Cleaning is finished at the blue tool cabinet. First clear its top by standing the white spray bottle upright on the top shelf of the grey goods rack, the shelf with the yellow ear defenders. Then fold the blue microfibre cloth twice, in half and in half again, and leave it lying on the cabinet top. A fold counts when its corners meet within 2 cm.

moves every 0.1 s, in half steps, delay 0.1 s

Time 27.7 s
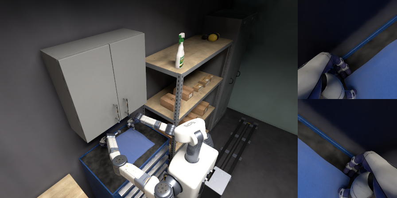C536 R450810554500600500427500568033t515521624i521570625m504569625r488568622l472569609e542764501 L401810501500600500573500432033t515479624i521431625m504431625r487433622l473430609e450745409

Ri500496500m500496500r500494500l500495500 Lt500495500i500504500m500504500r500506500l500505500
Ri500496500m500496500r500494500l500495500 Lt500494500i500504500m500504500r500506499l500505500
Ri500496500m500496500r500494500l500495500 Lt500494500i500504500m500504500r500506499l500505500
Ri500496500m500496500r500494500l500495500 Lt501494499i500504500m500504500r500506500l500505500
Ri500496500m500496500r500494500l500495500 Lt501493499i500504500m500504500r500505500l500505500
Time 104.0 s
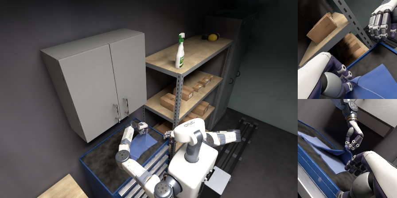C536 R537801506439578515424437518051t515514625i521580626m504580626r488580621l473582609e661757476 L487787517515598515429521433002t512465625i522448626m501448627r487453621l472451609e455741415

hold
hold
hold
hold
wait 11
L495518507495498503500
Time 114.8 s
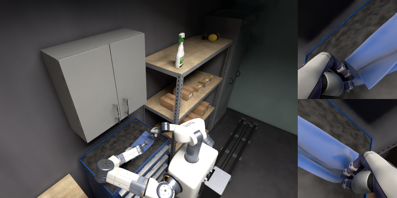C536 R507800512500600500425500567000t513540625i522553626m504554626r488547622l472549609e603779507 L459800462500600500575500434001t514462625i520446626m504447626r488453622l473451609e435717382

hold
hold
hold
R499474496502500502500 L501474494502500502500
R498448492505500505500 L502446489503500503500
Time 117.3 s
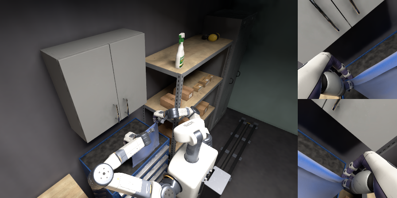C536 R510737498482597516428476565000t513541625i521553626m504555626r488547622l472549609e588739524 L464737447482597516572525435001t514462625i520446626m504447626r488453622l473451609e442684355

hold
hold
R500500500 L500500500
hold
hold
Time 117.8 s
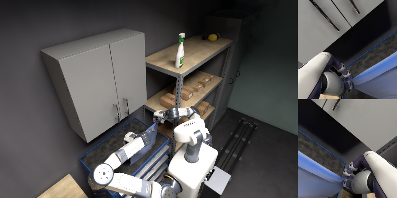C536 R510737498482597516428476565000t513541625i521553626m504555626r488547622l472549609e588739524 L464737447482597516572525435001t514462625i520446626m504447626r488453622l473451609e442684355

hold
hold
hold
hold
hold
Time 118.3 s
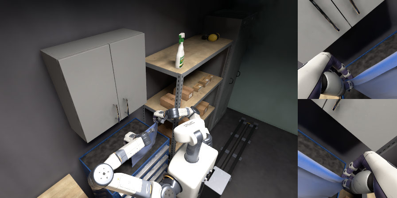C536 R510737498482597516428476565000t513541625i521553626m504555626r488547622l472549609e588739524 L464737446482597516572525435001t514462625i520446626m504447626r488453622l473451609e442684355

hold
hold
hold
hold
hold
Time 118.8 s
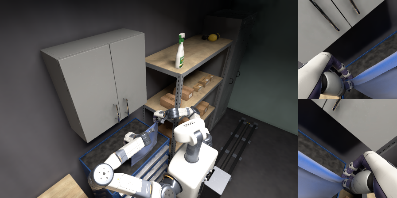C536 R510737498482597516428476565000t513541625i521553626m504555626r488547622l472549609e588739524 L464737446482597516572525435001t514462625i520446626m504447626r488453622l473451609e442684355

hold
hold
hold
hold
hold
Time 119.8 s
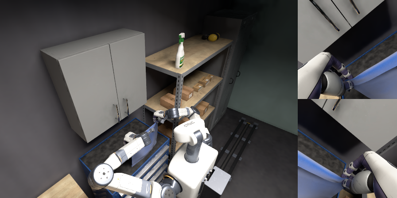C536 R510737498482597516428476565000t513541625i521553626m504555626r488547622l472549609e588739524 L464737446482597516572525435001t514462625i520446626m504447626r488453622l473451609e442684355

hold
hold
hold
hold
hold
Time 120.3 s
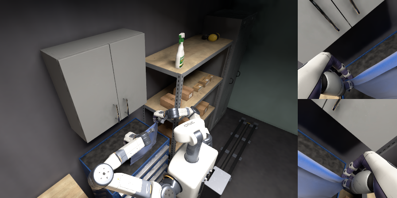C536 R510737498482597516428476565000t513541625i521553626m504555626r488547622l472549609e588739524 L464737446482597516572525435001t514462625i520446626m504447626r488453622l473451609e442684355

hold
hold
hold
hold
hold
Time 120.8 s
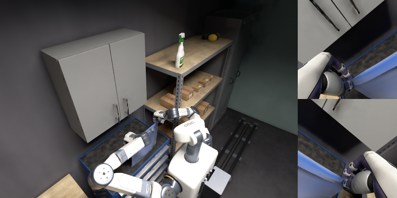C536 R510737498482597516428476565000t513541625i521553626m504555626r488547622l472549609e588739524 L464737446482597516572525435001t514462625i520446626m504447626r488453622l473451609e442684355

hold
hold
hold
hold
hold
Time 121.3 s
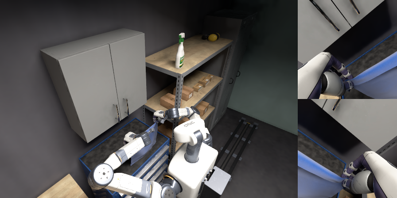C536 R510737498482597516428476565000t513541625i521553626m504555626r488547622l472549609e588739524 L464737446482597516572525435001t514462625i520446626m504447626r488453622l473451609e442684355

hold
hold
hold
R488512511e513498501 L486512511
R474524522e521494501 L474524522
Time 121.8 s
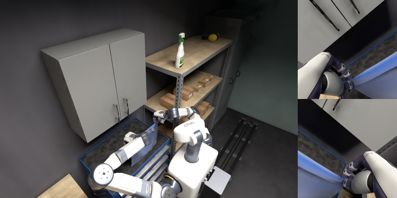C536 R510737498482597516428476565000t513541625i521553626m504555626r488547622l472549609e588739524 L464737447482597517572525435001t514462625i520446626m504447626r488453622l473451609e442684355

R468532530 L468532530
R466534532 L466534530
R466538532 L466538530
R466540530 L466540530
R466542530 L466542530
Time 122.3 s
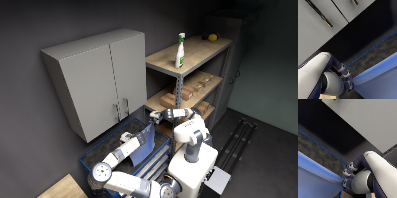C536 R500747507482597516428476565000t513541625i521553626m504555626r488547622l472549609e590742524 L454747455482597516572524435001t514462625i520446626m504447626r488453622l473451609e438691361

R464546531 L464544531e492522520
R461552535 L461550535
R458558540 L457558538
R454562541 L454562541
R452564542 L452564544
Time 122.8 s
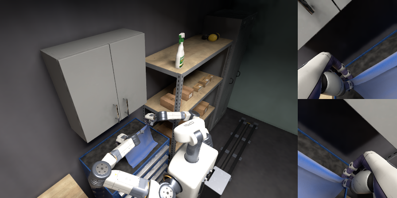C536 R491760515482597516428476565000t513541625i521553626m504555626r488547622l472549609e589748523 L445759464482597516572524435001t514462625i520446626m504447626r488453622l473451609e436698366

R452564542 L452566542e493538532
R452566544 L452566542e495536534
R452564544498500500500 L452564544500500498500e498538535
R452562542495500497500 L454562543497500497500e500536537
R454560541495500495500 L452560542495500495500
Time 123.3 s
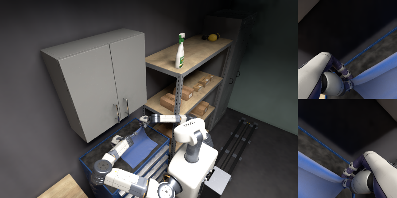C536 R478777527483597515428477565000t513541625i521553626m504555626r488547622l472549609e585755520 L432777475483597515572523435001t514462625i520446626m504447626r488453622l473451609e434708375

R454556541494500493500 L454556541494500491500
R454556541492500492500 L454556541492500490500
R454554541490500490500 L454554541492500490500
R455550539490500490500 L457550538492500490500
R459546536492500490500 L461546535492500490500e516528544
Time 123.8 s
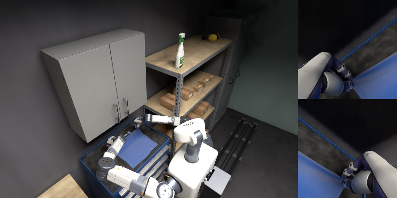C536 R467792537492599507426489566000t512541625i521553626m504555626r488547622l472549609e573759518 L420792486491599508574512434001t514462625i520446626m504447626r488453622l473451609e436718386

R464538531492500492500 L464538533494500491500
R469532527494500493500 L468532530494500493500
R469528525495500495500 L471528527494500493500
R473526525495500495500 L475524524495500495500
R483516514497500497500 L483516514497498497500
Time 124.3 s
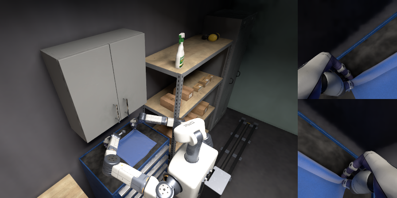C536 R457803545500600500425500567000t512541625i521553626m504555626r488547622l472549609e557759513 L411802494499600501574501433001t514462625i520446626m504447626r488453622l473451609e441728398

hold
R500498500
hold
hold
hold
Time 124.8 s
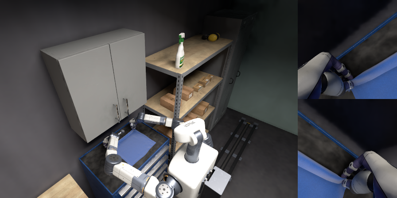C536 R456803546500600500425500567000t512541625i521553626m504555626r488547622l472549609e556759512 L411803494500600500575500434001t514462625i520446626m504447626r488453622l473451609e441729399

Rt506533484i498483492m501490495r499503500l500502501 L498502500t505466483i500518492m500509495r499497500l499497501
Rt504511494i499499498m500503498r499511501l498512502 L498502500t502487494i501502497m500496498r499489501l497487502
R500500500t503484500i499515500m500518500r499522502l499524501 Lt502512499i503485500m500486499r498471502l499475501
Rt503475500i499518500m500521500r500522500l501524500 Lt502523500i503482500m501482500r499472501l501475499
Rt502472500i500522499m500518500r501514499l501514499 Lt501526500i501480499m500485500r501483499
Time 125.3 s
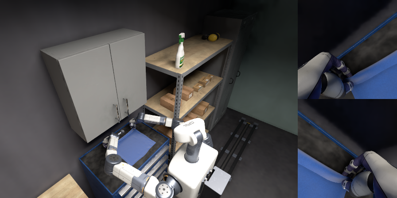C536 R456803546500600500425500567015t515535624i521562626m504566626r487564623l470567611e556759512 L410803495500600500575500434013t515466624i521438626m504438625r486433624l470432611e442729400

Rt500486499i500512499m500507499r501508498l502508499 Lt500513500i500488499m500488500r502495498l501492499
Rt500497500r500506499 Lt500503500i500495500
R500500500i500499500 Lm500497500
Ri500499500
hold
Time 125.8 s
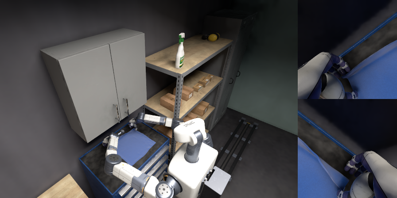C536 R456803546500600500425500567047t515516624i521577625m504578625r487577621l473579610e556759512 L410803495500600500575500434047t515484625i521422626m504423625r488423622l472420610e442729400

R498502502 L498502502
R495506503 L495506505
R493510506 L493510506
R493512506 L495512507
R494510508 L494510508
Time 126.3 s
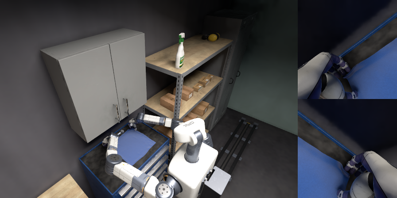C536 R455805547500600500425500567046t515516625i521577625m504578625r487577621l473579610e554759511 L409805496500600500575500434047t515484625i521422626m504423625r488423622l472420610e443731401

R492508508 L492508508
R485504514 L484504512
R474502522 L476502522
R472494529 L472496529
R474482530 L470484531
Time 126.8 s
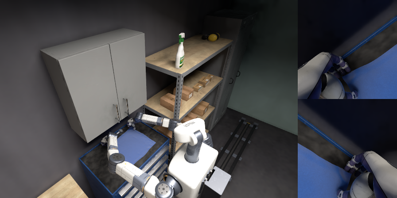C536 R450806552500600500425500567046t515516625i521577625m504578625r487577621l473579610e547756508 L404806500500600500575500434047t515484625i521422626m504423625r488423622l472420610e447736407

R486468528 L481470525
R502458516 L499458513
R512464508 L507462503
L506480499
hold
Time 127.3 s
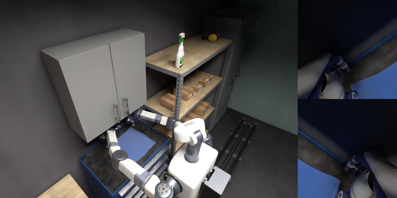C536 R450798556500600500425500567046t515516625i521577625m504578625r487577621l473579610e544752508 L403798503500600500575500434047t515484625i521422626m504423625r488423622l472420610e450734411

R498502500 L498502500
hold
R500504500 L500502498
R499522496 L496520493
R494540493 L491540488e500516500
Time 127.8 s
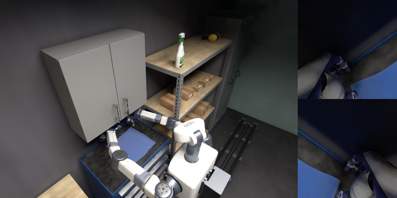C536 R450799556500600500425500567046t515516625i521577625m504578625r487577621l473579610e544752508 L403799503500600500575500434047t515484625i521422626m504423625r488423622l472420610e449734410

R493546495 L490548490
R496538499 L493540495
R500534498 L498534498
R502528498 L502526500
R500516498 L502516500
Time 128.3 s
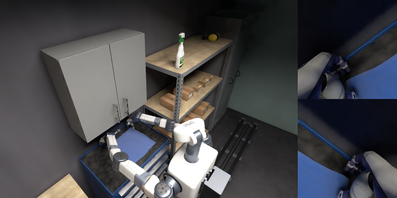C536 R449809555500600500425500567046t515516625i521577625m504578625r487577621l473579610e543756506 L401809501500600500575500434047t515484625i521422626m504423625r488423622l472420610e450739411

R500506500
hold
hold
Rt500505500i500496500m500496500r500495500l500497500 Lt500495500i500506500m500505500r500505500l500503500
hold
Rt500505500i500496500m500496500r500495500l500497500 Lt500495500i500506500m500505500r500505500l501503500
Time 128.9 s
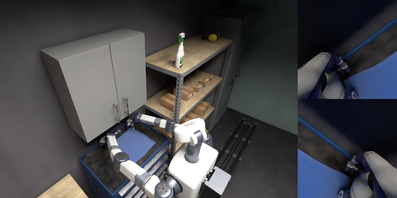C536 R449810555500600500425500567042t515518625i521575625m504575625r487575621l473578610e542757505 L401810501500600500575500434041t515482625i521426626m504425625r488425622l472422610e451741411

Rt500505500i500496500m500496500r500495500l500497500 Lt500495500i500506500m500505500r500505500l501503500
Rt500505500i500496500m500496500r500495500l500497500 Li500506500m500505500r500505500l500504500
Ri500496500m500496500r500495500l500496500 Lt500495500i500506500m500505500r500505500
Rt500506499i500496500m500496500r500495500l500496500 Lt500494500i500506500m500505500r500505500l500504500
Ri500496500m500496500r500495500l500496500 Lt500494500i500506500m500505501r500505500l500504500
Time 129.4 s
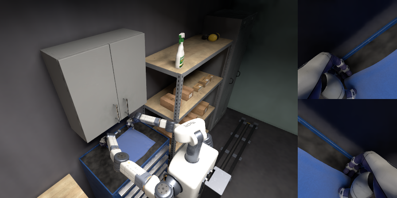C536 R449810554500600500425500567031t515523625i521569625m504569625r487567621l473572610e542757505 L401810501500600500575500434028t515477625i521435626m504433625r488433622l472427610e451741411

Rt500505500i500496500m500496500r500495500l500495500 Lt500494499i500506499m500505500r500505500l500504500
Ri500496500m500496500r500495500l500495500 L498506500t500494500i500507500m500505500r500506500l500505500
Rt501504500i500496500m500496500r500495500l500494500 Lt500494500m500506500r500506500l500505500
Rt501505500i500496500m500496500r500495500l500494500 Lt500495500i500505500m500505500r500506500l500506500
Rt500505500i500496500m500496500r500495500l500494500 Lt500494500i500507500m500506500r500506500l500506500
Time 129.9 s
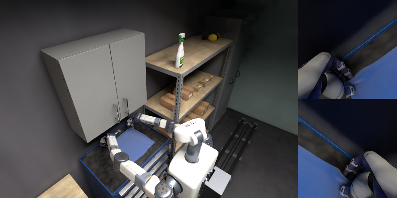C536 R449810554500600500425500567020t515528624i521562625m504563625r487559622l472564610e542757505 L401810501500600500575500434012t515470625i521444626m504442626r488442622l472434610e451741411

Rt500505500i500496500m500496500r500495500l500494500 Lt500493500i500507499m500506500r500506500l500506500
Rt500506500i500495500m500495500r500495500l500494500 Lt500497499i500507498m500506499r500506500l500506500
Rt500506500i500495500m500495500r500495500l500494500 Li500507498m500506499r500506500l501507499
Rt500506500i500495500m500495500r500495500l500494500 Lt501495499i499504499l501507499
Rt500507499i500494500m500495500r500495500l500494499 Lt502481495i498510496m500503498l500507500
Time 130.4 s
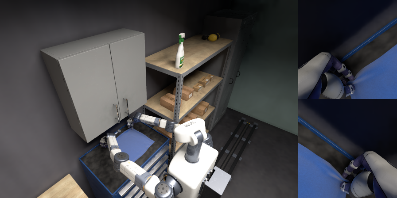C536 R449810554500600500425500567006t515535625i521556626m504555625r487550622l472553610e542757505 L401810501500600501575500434004t514469625i522449626m504450626r488452622l473446609e451741411

Rt500508499i500494499m500495500 Lt504469488i498515493m501505496l500505500
Rt500503499i500492498m500494500 Lt505461482i498520490m501509495
Rm500493499 Lt505463482m501509495
Rt502518494i499490496m501495497
Rt503531487i498485493m501493495 Li498522490m501510495
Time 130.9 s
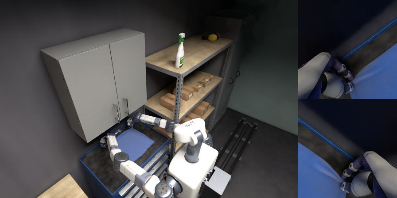C536 R448810555500600500425500567002t515534625i521552626m504550626r487547622l472549609e542757505 L401810501500600501575500434001t514464624i521448626m504449625r488453622l472451609e451741411

Rt505541480i498479490m501491493
Rm501490494
Lt505463482m499511495
R500498502 L500498500
R502486502 L502486498i498522489
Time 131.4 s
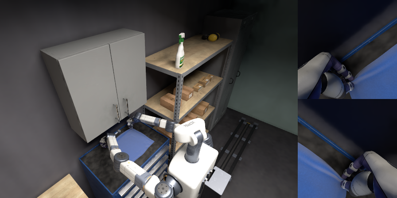C536 R449809554500600500425500567000t515537625i520553626m505552626r487547622l472549609e542757505 L401810501500600501575500434000t514464625i521449626m502450626r488453622l472451609e451740411

R507472496 L505472495
R514462489e530490524 L512462489t506462482i498523489m503510495
R521460483 L518460482
R522462481 L522462479
R517474484 L517472484m502511494
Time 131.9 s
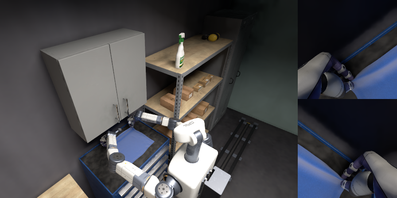C536 R452802552500600500425500567000t515537625i521553626m505552626r487547622l472549609e548755509 L404802499500600501575501434000t514463625i521448626m503449626r488453622l472451609e446734405

R507488494
hold
hold
R500500500 L500500500
Le500494502
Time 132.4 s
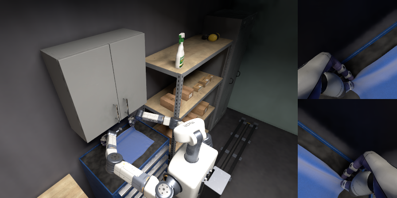C536 R453799551500600500425500567000t515537625i521553626m505552626r487547622l472549609e551755511 L406799497500600500575500434000t514463625i521448626m503449626r488453622l472451609e443730402

hold
hold
hold
hold
hold
